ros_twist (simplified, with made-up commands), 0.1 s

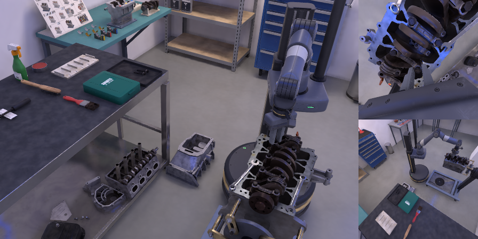R 651 -148 1022, 0 0 -100, 54 -84 0, 22. Base. Camera 1714 -376 1864, -80 -10 -60, -14 99 2

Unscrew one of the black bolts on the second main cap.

twist: {linear: {x: 0.000, y: 0.000, z: 0.000}, angular: {x: 0.00, y: 0.00, z: 0.00}}
gripper: {position: 0.001}
cmd_vel: {linear: {x: 0.000, y: 0.000}, angular: {z: 0.00}}
